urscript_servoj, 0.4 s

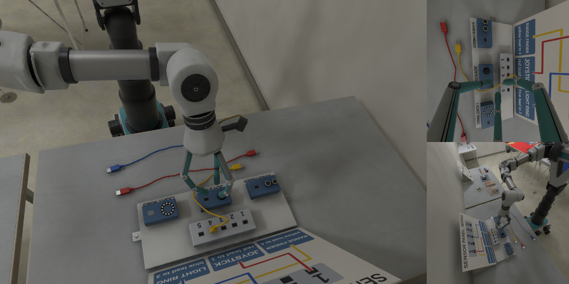R joints 80 16 -92 94 59 -78 119, 664 74 936, 35 8 -93, 75 -62 23, 30, tips 0 -21 199, 18 11 200, -18 11 199. Torso joints 403. Camera 850 -62 1503, -46 28 -84, 39 92 9
servoj([1.3924, 0.2839, -1.6030, 1.6469, 1.0331, -1.3529, 2.0731])
rq_move(212)
set_thumb([0.000, -0.021, 0.199])
set_index([0.018, 0.011, 0.200])
set_middle([-0.018, 0.011, 0.199])
set_torso([0.403])

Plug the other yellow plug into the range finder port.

servoj([1.3126, 0.3300, -1.4851, 1.6970, 1.1299, -1.3116, 2.3140])
rq_move(211)
